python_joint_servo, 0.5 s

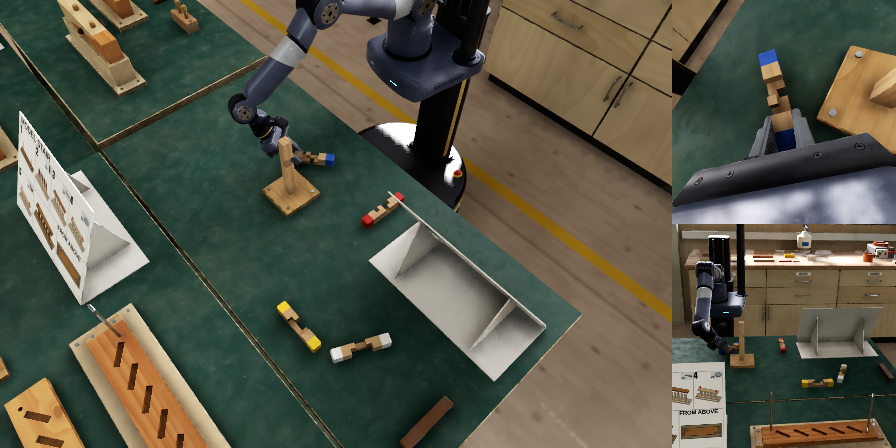R joints -5 78 44 27 89 37, 570 143 806, -49 42 -77, 66 75 0, 25. Torso joints 519. Base. Camera 1005 1039 1902, -30 -47 -83, -84 54 0
arm.servo_j([-0.079, 1.359, 0.767, 0.476, 1.550, 0.653])
arm.gripper.move(0.025)
torso.move(0.519)
base.move(0.000, 0.000, 0.000)

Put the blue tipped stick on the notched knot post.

arm.servo_j([-0.079, 1.343, 0.779, 0.476, 1.556, 0.655])
arm.gripper.move(0.001)
